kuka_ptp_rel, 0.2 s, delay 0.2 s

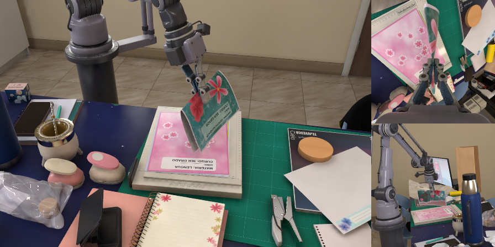R joints -7 15 133 11 72 -106, 459 97 165, 29 21 -93, 88 33 35, 2. Camera 1031 -323 602, -68 44 -59, 55 84 -1

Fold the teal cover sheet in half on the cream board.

PTP_REL {A1 1.55, A2 0.57, A3 1.10, A4 3.32, A5 -0.27, A6 -9.92}
GRIP(0.0)
